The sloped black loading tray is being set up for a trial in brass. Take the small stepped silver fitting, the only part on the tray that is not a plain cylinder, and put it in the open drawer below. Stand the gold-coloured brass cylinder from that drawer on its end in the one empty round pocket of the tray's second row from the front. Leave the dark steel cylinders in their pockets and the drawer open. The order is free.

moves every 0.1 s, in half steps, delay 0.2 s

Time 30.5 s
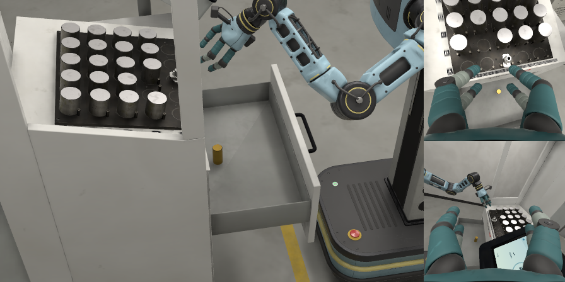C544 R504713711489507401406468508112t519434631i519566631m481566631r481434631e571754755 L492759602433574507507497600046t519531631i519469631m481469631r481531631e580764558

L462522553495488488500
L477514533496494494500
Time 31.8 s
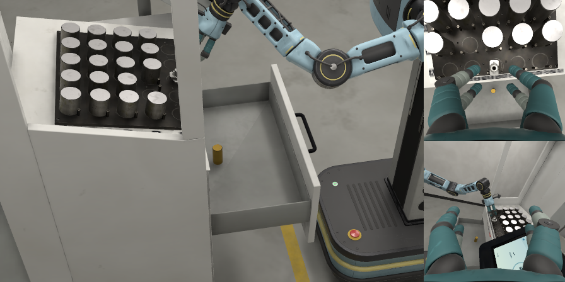C544 R504713711489507401406468508112t519434631i519566631m481566631r481434631e571754755 L482765614443582496496502600046t519531631i519469631m481469631r481531631e569755578

L501502498
L499518497
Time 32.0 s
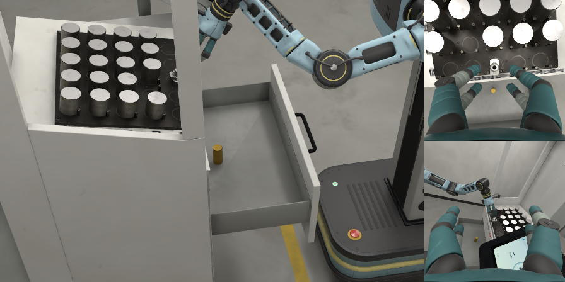C544 R504713711489507401406468508112t519434631i519566631m481566631r481434631e571754755 L482764614443582496496502600046t519531631i519469631m481469631r481531631e569755577

L493538496500502500500
L489558495
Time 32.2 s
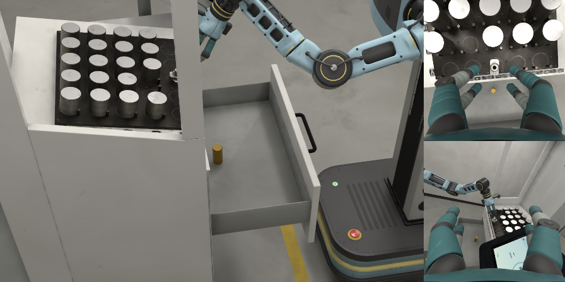C544 R504713711489507401406468508112t519434631i519566631m481566631r481434631e571754755 L482765614443582496496502600046t519531631i519469631m481469631r481531631e569755577

L487568495500504500500e508522497
L487568495
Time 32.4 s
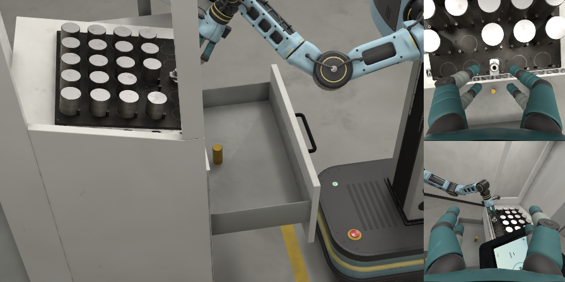C544 R504713711489507401406468508112t519434631i519566631m481566631r481434631e571754755 L481768614443582496497502600046t519531631i519469631m481469631r481531631e570756577

L488560496
L493546496
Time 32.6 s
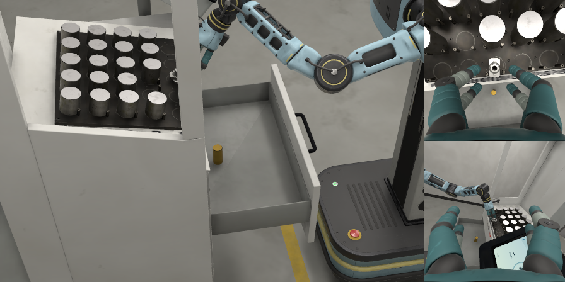C544 R504713711489507401406468508112t519434631i519566631m481566631r481434631e571754755 L479774614443582497498503600046t519531631i519469631m481469631r481531631e570758577

L497532496
L499518497
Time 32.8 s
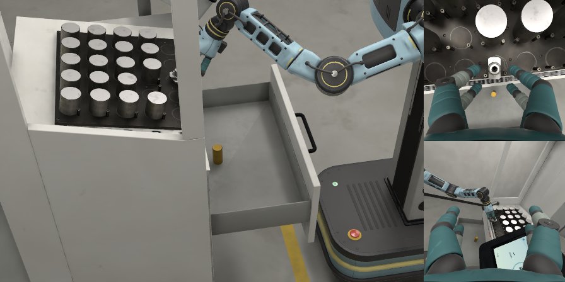C544 R504713711489507401406468508112t519434631i519566631m481566631r481434631e571754755 L478779614443582497498503600046t519531631i519469631m481469631r481531631e571760577

hold
hold
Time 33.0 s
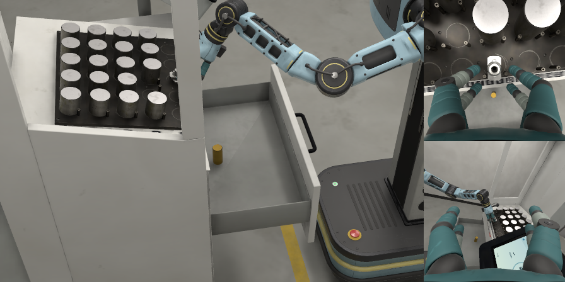C544 R504713711489507401406468508112t519434631i519566631m481566631r481434631e571754755 L478782614443582497498503600046t519531631i519469631m481469631r481531631e572761577

hold
Lt500494500i500506500m500506500r500494500
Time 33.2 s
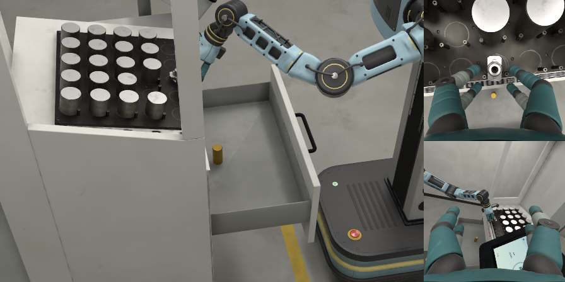C544 R504713711489507401406468508112t519434631i519566631m481566631r481434631e571754755 L477783614443582497498502600046t519531631i519469631m481469631r481531631e572762577

Lt500488500i500512500m500512500r500488500
Lt500488500i500512500m500512500r500488500
Lt500487500i500513500m500513500r500487500
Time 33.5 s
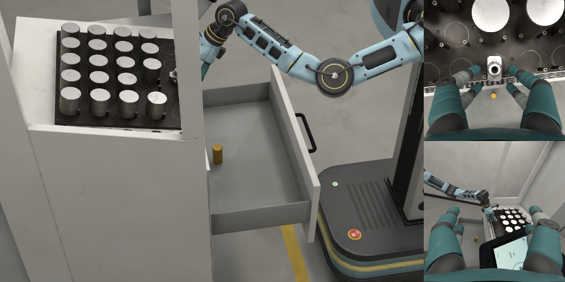C544 R504713711489507401406468508112t519434631i519566631m481566631r481434631e571754755 L477783614443582497498502600044t519530631i519470631m481470631r481530631e572762577

Lt500496499i500507498m500507498r500493498
Lt500487494i500520491m500520491r500480491
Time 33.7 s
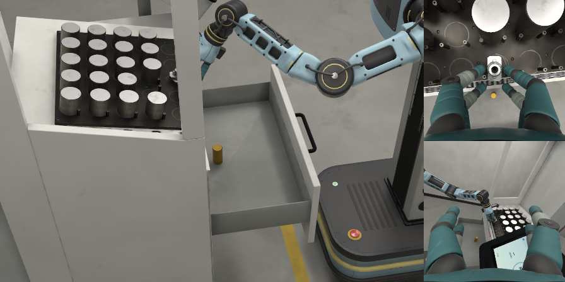C544 R504713711489507401406468508112t519434631i519566631m481566631r481434631e571754755 L477783614443582497498502600024t519520631i519479631m481479631r481521631e572762577

Lt500477488i500535480m500532481r500468481
Lt500472484i500541473m500534476r500466476
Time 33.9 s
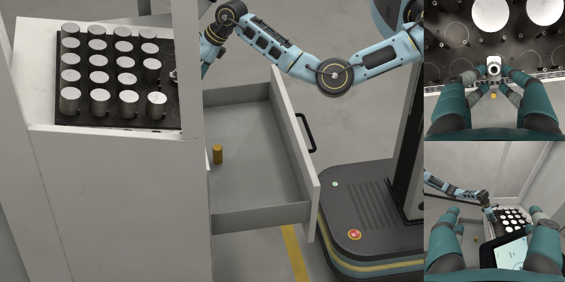C544 R504713711489507401406468508112t519434631i519566631m481566631r481434631e571754755 L478783614443582497498502600021t519518631i519481631m481485630r481515630e572762577

Li500541472m500526480r500474480
Lt500471485i500543471m500528480r500472480
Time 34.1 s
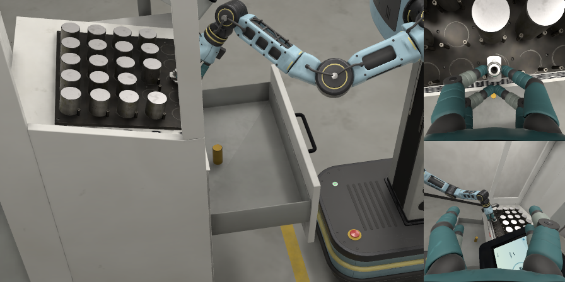C544 R504713711489507401406468508112t519434631i519566631m481566631r481434631e571754755 L477783613443582497498502600018t519517630i519482631m481494626r481505626e572762577

hold
Lt500472485
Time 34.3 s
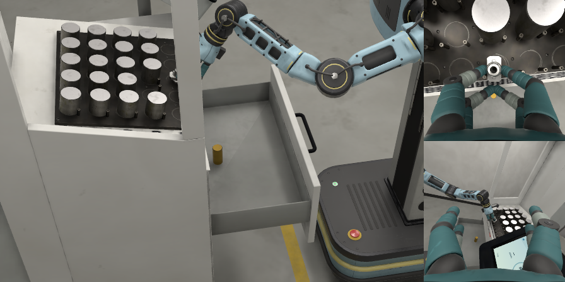C544 R504713711489507401406468508112t519434631i519566631m481566631r481434631e571754755 L477783613443582497498502600017t519516630i519482631m481495626r481505626e572762577

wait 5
L505496498
hold
hold
hold
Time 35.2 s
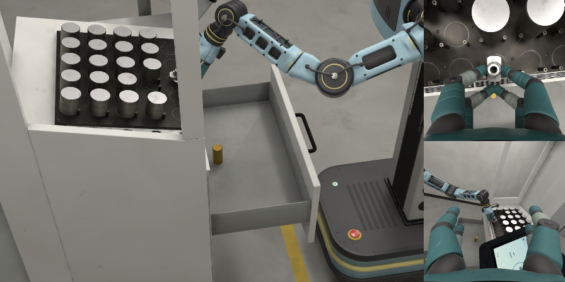C544 R504713711489507401406468508112t519434631i519566631m481566631r481434631e571754755 L477783614443582497498502600017t518516630i519482631m481495626r481505626e572762577

L513476497
L526454497500502500500
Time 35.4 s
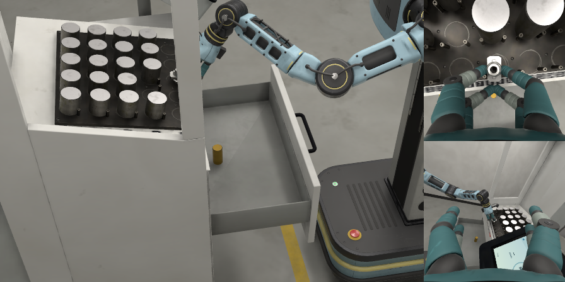C544 R504713711489507401406468508112t519434631i519566631m481566631r481434631e571754755 L478783614443582497498502600017t518516630i519482631m481495626r481505626e572762577

L556436490498502499500
L585436483499504497500
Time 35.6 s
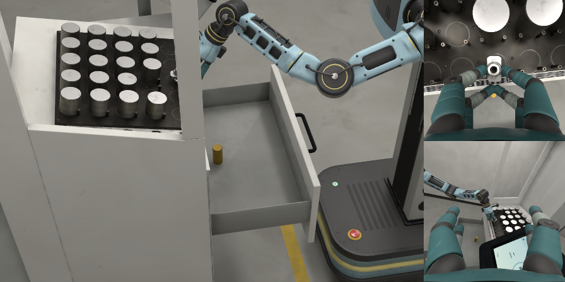C544 R504713711489507401406468508112t519434631i519566631m481566631r481434631e571754755 L478781613443582497498502600017t518516630i519482631m481495626r481505626e572762577

L610458473498504495500e529520438
L624486464499504493500
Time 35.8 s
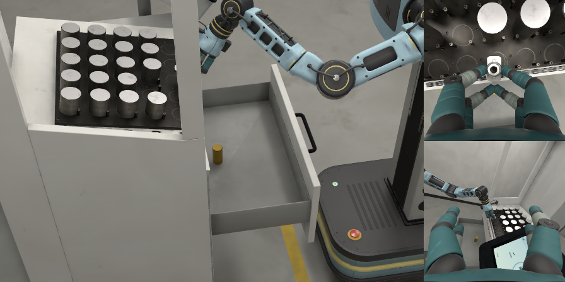C544 R504713711489507401406468508112t519434631i519566631m481566631r481434631e571754755 L481777613443582497499503600017t518516630i519482631m481495626r481505626e572761575

L621526456499504488500
L609558452500502487500i500543470m500528479r500472479
